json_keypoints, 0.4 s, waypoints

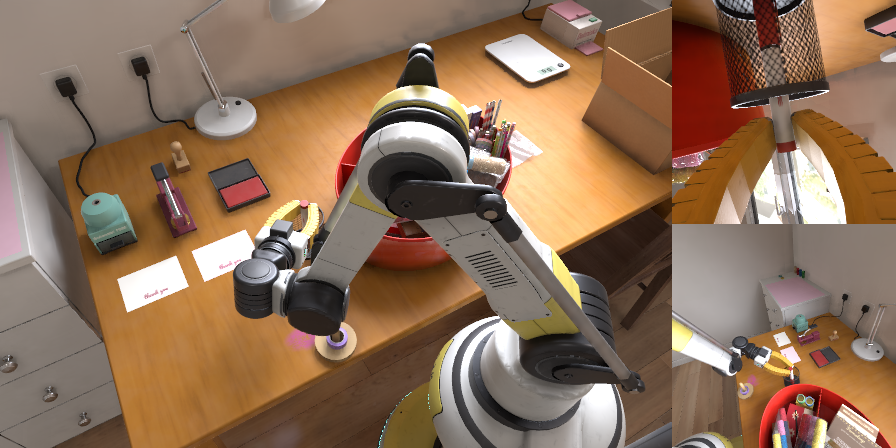R 488 -205 874, 3 -94 -33, 100 4 -1, 14. Camera 244 378 1617, 18 -59 -78, -96 -29 0
{"arm": {"points": [483.5, -91.6, 913.7, 470.3, -205.4, 873.9, 504.8, -204.0, 873.6]}}

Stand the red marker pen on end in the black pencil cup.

{"arm": {"points": [483.6, -91.7, 912.3, 455.9, -205.8, 872.0, 519.3, -203.4, 871.5]}}
